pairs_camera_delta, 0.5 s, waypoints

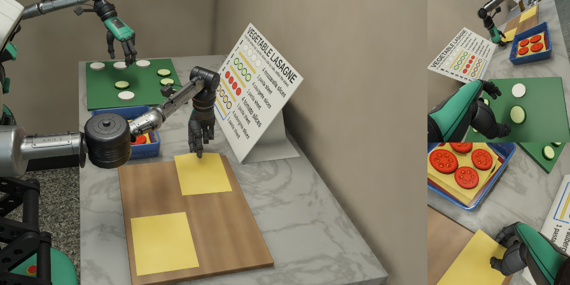R -45 30 1237, 7 100 -1, -20 3 98, 28, tips 15 26 124, 24 68 125, 7 69 125, -10 41 65, -21 39 59. L -324 -292 1516, -5 82 57, -81 -37 45, 63, tips 15 -8 124, 23 -86 125, 6 -86 125, -10 -40 66, -21 -39 59. Base. Camera 771, 6 -82 -57

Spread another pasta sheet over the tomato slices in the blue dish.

R: position x=+0 y=-3 z=+1 grip=-10 thumb thumb_x=+0 thumb_y=+5 thumb_z=+0 index index_x=+0 index_y=-4 index_z=+0 middle middle_x=+0 middle_y=-6 middle_z=+0 ring ring_x=+0 ring_y=+0 ring_z=+0 little little_x=+0 little_y=+0 little_z=+0 | L: position x=+0 y=+0 z=+0 grip=+1 thumb thumb_x=+0 thumb_y=+0 thumb_z=+0 index index_x=+0 index_y=+0 index_z=+0 middle middle_x=+0 middle_y=+0 middle_z=+0 ring ring_x=+0 ring_y=+0 ring_z=+1 little little_x=+0 little_y=+0 little_z=+0 | base forward=+0 left=+0 turn_left=+0.0
